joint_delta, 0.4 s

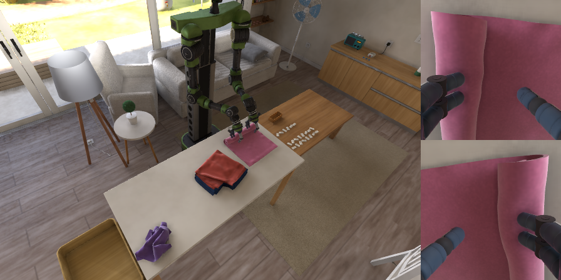R joints -17 -4 103 -17 -57 -157, 508 -131 840, 8 0 -100, -100 3 -8, 58, tips 0 -38 146, 12 37 147, -12 37 146. L joints -25 -1 100 -20 -58 -150, 506 48 840, 9 0 -100, 100 0 9, 57, tips 0 38 146, 12 -36 147, -12 -37 147. Torso joints 672. Base. Camera 1259 -1083 2140, -49 45 -75, 63 78 5

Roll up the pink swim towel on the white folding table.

R497491504484526512499m500500500 L495494502481520513501t500500500i500500500m500500500 B500500500
